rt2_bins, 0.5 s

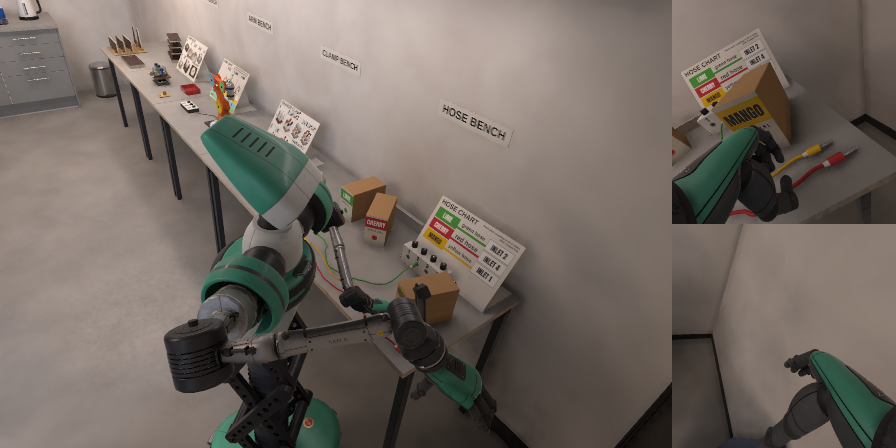R 475 -361 555, 0 0 -100, 100 0 0, 96, tips 15 -12 123, 21 106 124, 4 106 125, -13 107 122, -28 104 102. L 327 223 55, 24 -4 -97, -64 -75 -13, 10, tips 17 -28 105, 18 -63 106, 6 -43 73, -10 -40 65, -21 -39 58. Base. Camera 352 -849 1259, -17 79 -59, 97 25 6

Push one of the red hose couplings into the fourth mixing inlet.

0 128 128 128 128 128 128 0 128 128 128 128 128 128 128 128 128 128 128 128 128 128 128 164 106 113 130 127 131 219 128 128 128 128 128 128 128 128 128 128 128 127 128 128 128 128 128 128
